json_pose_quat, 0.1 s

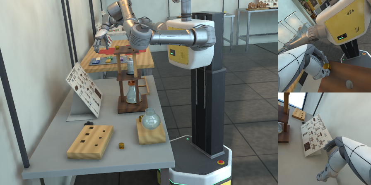R 441 -521 315, 0 0 -100, 92 39 0, 89, tips 10 -1 133, 26 104 135, 7 104 135, -11 44 71. L 358 -150 410, 0 0 -100, 95 31 0, 17, tips 16 -33 134, 26 -67 135, 7 -65 135, -11 -46 60. Base. Camera 1101 1450 727, -40 -85 -35, -89 45 -7
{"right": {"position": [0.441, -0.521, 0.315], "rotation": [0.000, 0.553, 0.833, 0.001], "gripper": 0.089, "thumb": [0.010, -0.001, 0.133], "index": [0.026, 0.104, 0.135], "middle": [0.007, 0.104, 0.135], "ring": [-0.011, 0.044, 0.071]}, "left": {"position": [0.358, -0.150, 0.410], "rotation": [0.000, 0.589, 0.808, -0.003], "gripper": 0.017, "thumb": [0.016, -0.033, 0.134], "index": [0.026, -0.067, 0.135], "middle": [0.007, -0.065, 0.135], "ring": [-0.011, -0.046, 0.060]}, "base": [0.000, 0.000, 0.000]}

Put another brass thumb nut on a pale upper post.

{"right": {"position": [0.441, -0.520, 0.316]}, "left": {"position": [0.359, -0.149, 0.407], "rotation": [-0.001, 0.590, 0.807, 0.000], "gripper": 0.001, "thumb": [0.018, -0.048, 0.129], "index": [0.023, -0.057, 0.132], "middle": [0.007, -0.060, 0.133], "ring": [-0.011, -0.045, 0.060]}, "base": [0.000, 0.000, -0.001]}
